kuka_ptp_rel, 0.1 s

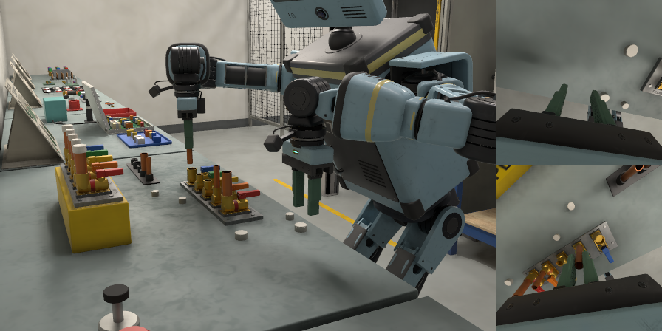R joints 122 29 -82 98 -85 100 -91, 503 -117 141, 0 -1 -100, -32 -95 1, 14. L joints 110 69 -76 126 -88 97 57, 406 316 90, 0 0 -100, 2 -100 0, 44. Torso joints 390. Base. Camera 877 1118 408, -39 -89 -25, -91 40 -1

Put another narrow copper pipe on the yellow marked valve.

R: PTP_REL {A1 -0.02, A2 -2.63, A3 -0.01, A4 -0.52, A5 -0.05, A6 -0.17, A7 2.11}
R: GRIP(9.3)
